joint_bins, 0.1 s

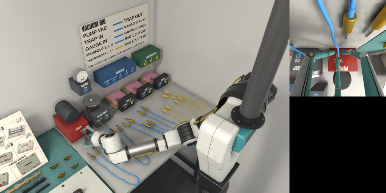R joints 28 -3 -60 60 -36 -56 21, 718 78 37, 85 -6 -53, 32 85 42, 23, tips 0 -17 200, 16 10 200, -16 10 199. Torso joints 533. Base. Camera -149 555 1101, 51 -57 -64, -74 -67 0

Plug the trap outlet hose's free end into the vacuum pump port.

128 128 128 129 128 127 128 34 128 128 128 128 128 128 128 128 128 128 128 128 128
